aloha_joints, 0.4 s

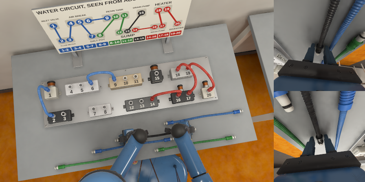R joints -40 1 77 -25 -84 106, 388 -79 20, 19 -38 -90, 89 46 -1, 33. L joints -12 -24 99 -19 -91 132, 214 262 18, -20 38 -91, -89 -46 0, 32. Torso joints 821. Base. Camera 233 186 1361, 20 7 -98, 33 -94 0
[-0.208, -0.421, 1.721, -0.332, -1.590, 2.300, 0.34, -0.697, 0.016, 1.340, -0.431, -1.472, 1.855, 0.35, 0.821, 0.000, 0.000, 0.000]

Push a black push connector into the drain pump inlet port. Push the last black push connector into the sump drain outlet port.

[-0.209, -0.421, 1.721, -0.332, -1.590, 2.300, 0.00, -0.698, 0.016, 1.340, -0.431, -1.472, 1.855, 0.00, 0.821, 0.000, 0.000, 0.000]
